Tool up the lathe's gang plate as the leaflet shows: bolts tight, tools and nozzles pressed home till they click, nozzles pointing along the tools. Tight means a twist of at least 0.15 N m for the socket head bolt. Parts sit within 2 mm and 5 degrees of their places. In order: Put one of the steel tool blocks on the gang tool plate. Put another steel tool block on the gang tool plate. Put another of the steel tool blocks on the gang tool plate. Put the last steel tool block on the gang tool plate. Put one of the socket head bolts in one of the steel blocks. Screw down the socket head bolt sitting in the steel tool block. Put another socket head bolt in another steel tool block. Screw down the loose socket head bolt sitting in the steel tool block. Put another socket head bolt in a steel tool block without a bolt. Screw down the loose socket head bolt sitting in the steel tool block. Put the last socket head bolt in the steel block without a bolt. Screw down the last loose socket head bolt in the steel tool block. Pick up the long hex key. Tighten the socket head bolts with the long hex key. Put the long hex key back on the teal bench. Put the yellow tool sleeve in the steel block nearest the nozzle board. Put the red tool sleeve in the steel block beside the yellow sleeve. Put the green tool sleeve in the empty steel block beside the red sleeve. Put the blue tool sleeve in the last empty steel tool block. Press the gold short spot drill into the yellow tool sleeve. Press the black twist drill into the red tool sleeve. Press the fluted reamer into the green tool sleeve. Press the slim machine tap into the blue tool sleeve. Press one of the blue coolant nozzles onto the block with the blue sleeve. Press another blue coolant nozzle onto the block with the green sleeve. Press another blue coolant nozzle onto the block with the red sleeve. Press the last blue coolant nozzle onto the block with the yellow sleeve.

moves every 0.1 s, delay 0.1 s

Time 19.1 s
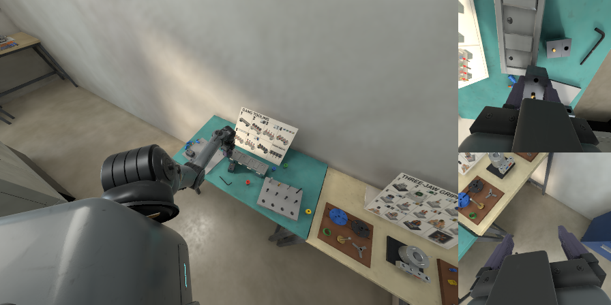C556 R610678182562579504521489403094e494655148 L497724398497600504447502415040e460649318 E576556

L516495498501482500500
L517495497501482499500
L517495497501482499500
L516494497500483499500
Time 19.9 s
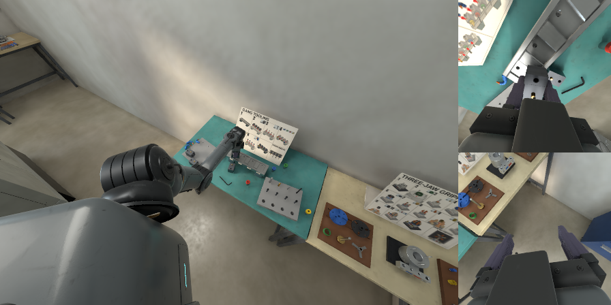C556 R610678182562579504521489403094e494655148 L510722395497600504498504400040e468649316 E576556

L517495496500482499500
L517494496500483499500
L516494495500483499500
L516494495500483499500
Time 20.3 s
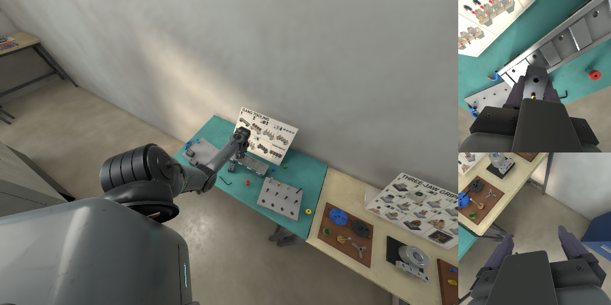C556 R610678182562579504521489403094e494655148 L518720393497600504526504403040e473648315 E576556

L516494495500483499500
L516494495500483499500
L517495495500482499500
L518495494499482499500
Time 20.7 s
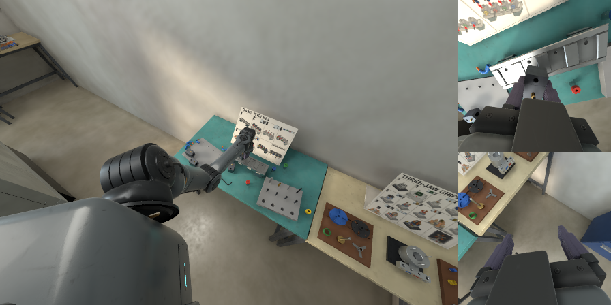C556 R610678182562579504521489403094e494655148 L525719390498600503551504414040e477647314 E576556

L518494494499482499500
L517494494499482499500
L517496493500482499500e517494498
L516503494500483499500e518493499
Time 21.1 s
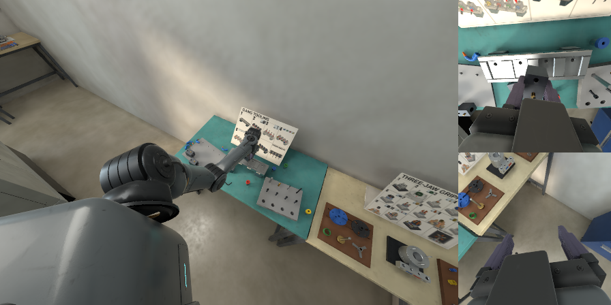C556 R610678182562579504521489403094e494655148 L532717387499600501573502432040e483645314 E576556

L515509495499486499500e515493501
L508514498500492499500
L503515500500497500500
L500510500
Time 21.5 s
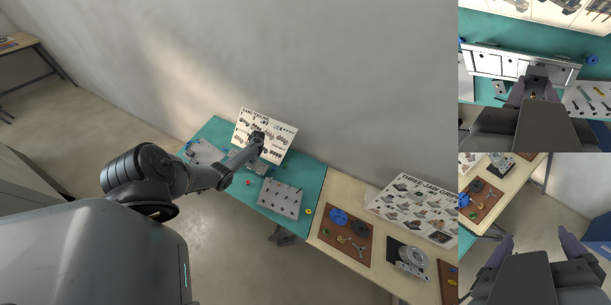C556 R610678182562579504521489403094e494655148 L538722385500600500585500448040e489643314 E576556

L500502501
hold
hold
hold
hold
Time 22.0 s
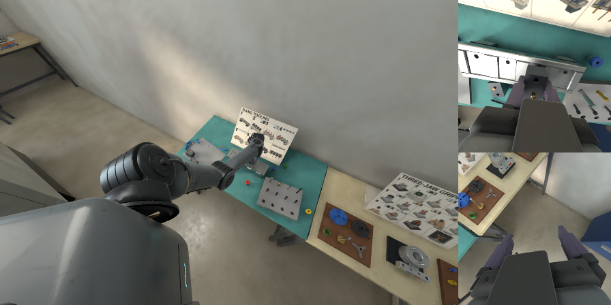C556 R610678182562579504521489403094e494655148 L538725385499600500586500449040e491642315 E576556

hold
L501498502
hold
L501497502
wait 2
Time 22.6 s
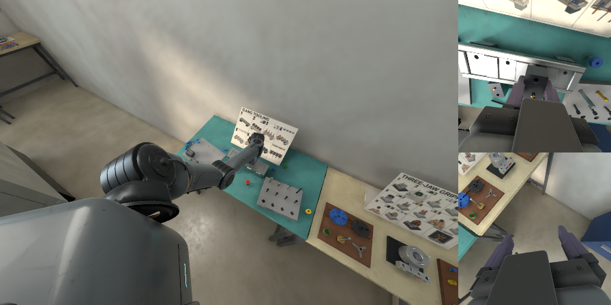C556 R610678182562579504521489403094e494655148 L538725385499600500586500448040e491641316 E576556

L502499500500500502500
L502500499499500504500
L501500500499500505500
L500500501499500504500
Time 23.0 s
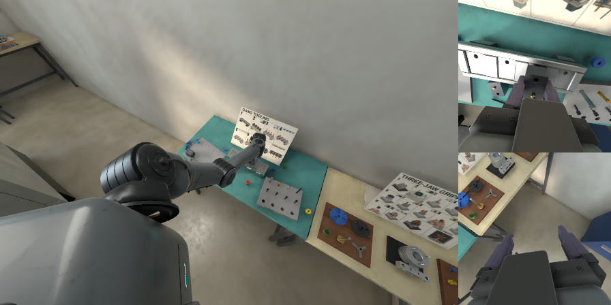C556 R610678182562579504521489403094e494655148 L539726385495600499586504448040e492640317 E576556

L500502501
L500502501500500501500
L501501500
L502501500
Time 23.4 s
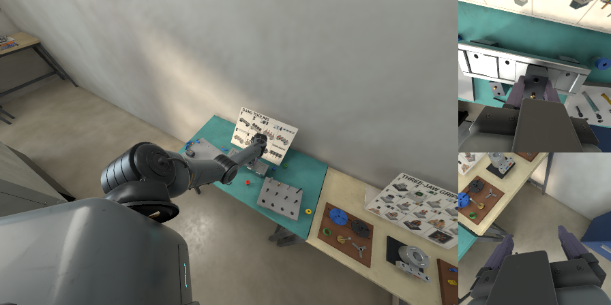C556 R610678182562579504521489403094e494655148 L538727385492600498585506448040e494637320 E576556

L502500501
L502499502
L503498502
L503498501
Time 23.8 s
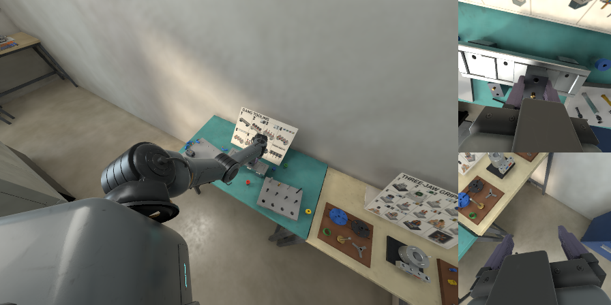C556 R610678182562579504521489403094e494655148 L539728385492600498585506448040e495636321 E576556

L503499502501500497500
L501499502501500496500
L500500502502500495500
L500500502502500495500
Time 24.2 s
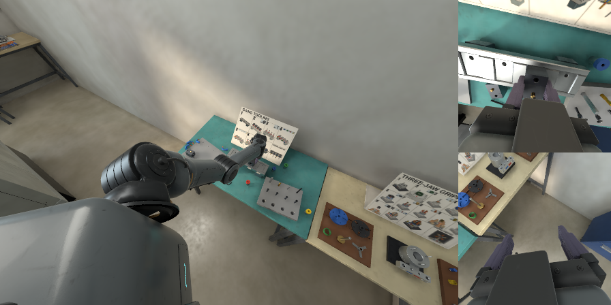C556 R610678182561579504521489403094e494655148 L539729385495600499585503448040e494637320 E576556

L500500502
L500500502501500499500
hold
L500500502
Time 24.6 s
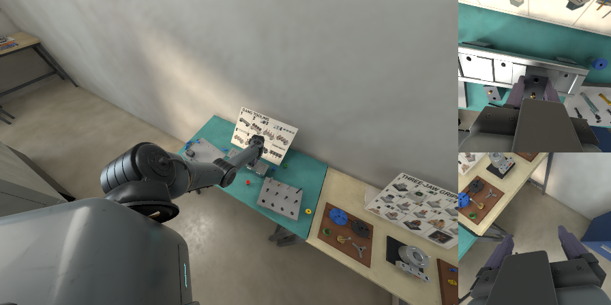C556 R610678182562579504521489403094e494655148 L539729385500600500586500448040e492640317 E576556

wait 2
L500497501500500500500
hold
L501498501
hold
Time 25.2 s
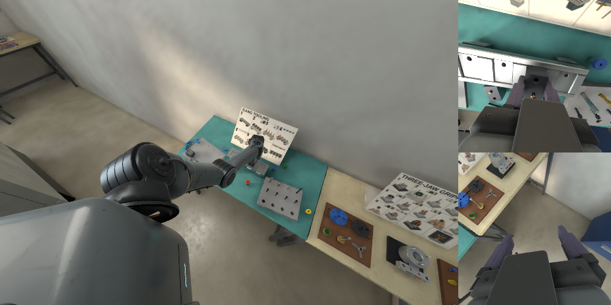C556 R610678182561579504521489403094e494655148 L539729385500600500586500448040e492640317 E576556

hold
hold
L500499501500500500514
L500499501500500500512
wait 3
